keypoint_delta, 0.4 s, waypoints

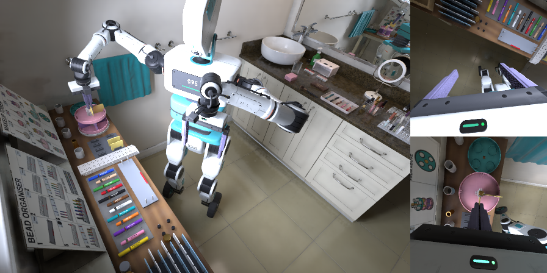R -534 780 1001, -12 98 17, 80 0 60, 2. L 53 607 589, 0 100 0, -92 0 39, 128. Base. Camera 961, 7 68 73, 99 -10 0

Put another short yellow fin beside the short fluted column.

R500511501503499502495499497 L500500500 B500500500
